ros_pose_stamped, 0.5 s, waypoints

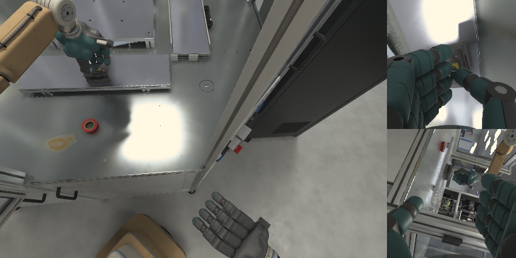R 474 -56 134, 1 100 -9, -24 9 97, 95, tips 0 -62 181, 43 58 184, 14 58 184, -14 58 184, -43 58 184. L 603 636 151, 16 19 -97, -81 -54 -23, 2, tips 0 18 179, 43 -10 183, 14 -10 183, -14 -10 183, -43 -10 183. Camera 399 15 745, 36 21 -91, 64 -77 8
right_pose: {position: {x: 0.4738, y: -0.0558, z: 0.1338}, orientation: {x: -0.087, y: 0.732, z: 0.671, w: 0.087}}
right_gripper: {position: 0.0948}
right_thumb: {thumb_x: 0.0000, thumb_y: -0.0624, thumb_z: 0.1805}
right_index: {index_x: 0.0427, index_y: 0.0582, index_z: 0.1837}
right_middle: {middle_x: 0.0142, middle_y: 0.0582, middle_z: 0.1837}
right_ring: {ring_x: -0.0142, ring_y: 0.0582, ring_z: 0.1837}
right_little: {little_x: -0.0427, little_y: 0.0582, little_z: 0.1837}
left_pose: {position: {x: 0.6029, y: 0.6356, z: 0.1505}, orientation: {x: -0.876, y: 0.466, z: -0.025, w: 0.120}}
left_gripper: {position: 0.0020}
left_thumb: {thumb_x: 0.0000, thumb_y: 0.0175, thumb_z: 0.1789}
left_index: {index_x: 0.0427, index_y: -0.0102, index_z: 0.1827}
left_middle: {middle_x: 0.0142, middle_y: -0.0103, middle_z: 0.1827}
left_ring: {ring_x: -0.0142, ring_y: -0.0103, ring_z: 0.1827}
left_little: {little_x: -0.0427, little_y: -0.0102, little_z: 0.1827}

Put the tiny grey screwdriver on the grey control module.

right_pose: {position: {x: 0.4738, y: -0.0559, z: 0.1337}, orientation: {x: -0.087, y: 0.731, z: 0.671, w: 0.087}}
right_gripper: {position: 0.0952}
right_index: {index_x: 0.0427, index_y: 0.0586, index_z: 0.1837}
right_middle: {middle_x: 0.0142, middle_y: 0.0586, middle_z: 0.1837}
right_ring: {ring_x: -0.0142, ring_y: 0.0586, ring_z: 0.1837}
right_little: {little_x: -0.0427, little_y: 0.0586, little_z: 0.1837}
left_pose: {position: {x: 0.6068, y: 0.6732, z: 0.1363}, orientation: {x: -0.881, y: 0.452, z: -0.062, w: 0.124}}
left_gripper: {position: 0.0000}
left_thumb: {thumb_x: 0.0000, thumb_y: 0.0004, thumb_z: 0.1718}
left_index: {index_x: 0.0427, index_y: -0.0033, index_z: 0.1802}
left_middle: {middle_x: 0.0142, middle_y: -0.0022, middle_z: 0.1796}
left_ring: {ring_x: -0.0142, ring_y: -0.0014, ring_z: 0.1787}
left_little: {little_x: -0.0427, little_y: -0.0026, little_z: 0.1796}
